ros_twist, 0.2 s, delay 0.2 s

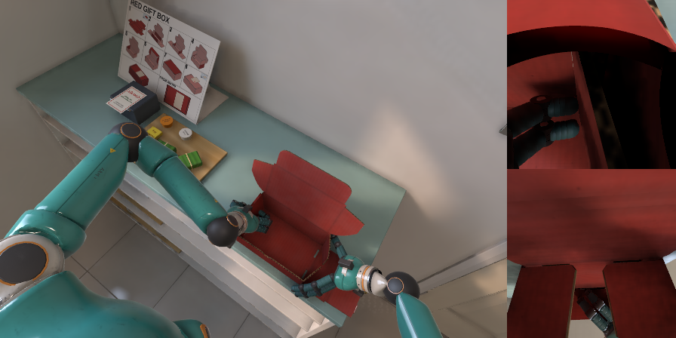R 488 -130 841, -2 77 -63, -100 -2 0, 126, tips 0 -95 132, 12 94 134, -12 94 134. L 512 79 838, 67 5 -74, -4 100 2, 21, tips 0 19 130, 12 -19 131, -12 -18 131. Base. Camera 158 -110 1645, 49 29 -82, 59 -80 7

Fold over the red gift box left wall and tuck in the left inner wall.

right_twist: {linear: {x: 0.000, y: 0.002, z: 0.003}, angular: {x: 0.00, y: 0.00, z: 0.00}}
right_gripper: {position: 0.126}
right_thumb: {thumb_x: 0.000, thumb_y: 0.000, thumb_z: 0.000}
right_index: {index_x: 0.000, index_y: 0.000, index_z: 0.000}
right_middle: {middle_x: 0.000, middle_y: 0.000, middle_z: 0.000}
left_twist: {linear: {x: 0.000, y: 0.000, z: 0.000}, angular: {x: 0.00, y: 0.00, z: 0.00}}
left_gripper: {position: 0.019}
left_thumb: {thumb_x: 0.000, thumb_y: 0.000, thumb_z: 0.000}
left_index: {index_x: 0.000, index_y: 0.000, index_z: 0.000}
left_middle: {middle_x: 0.000, middle_y: 0.000, middle_z: 0.000}
cmd_vel: {linear: {x: 0.000, y: 0.000}, angular: {z: 0.00}}
